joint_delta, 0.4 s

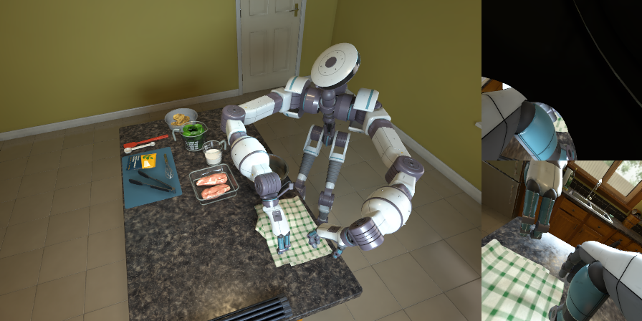R joints 130 23 -101 74 92 -50 14, 916 37 83, -1 0 -100, 77 63 -1, 60, tips 21 18 153, 30 98 154, 6 98 154. L joints 120 30 -76 48 118 -96 -83, 891 219 110, 0 -1 -100, 26 97 -1, 60, tips 21 -18 153, 30 -98 154, 6 -99 154. Torso joints 381. Camera 1637 254 1156, -67 -36 -65, -45 89 -3

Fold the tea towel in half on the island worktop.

R462479529433541502376499t500500500i500500500m500500500 L502501499503496500502499t500500500i500500500m500500500
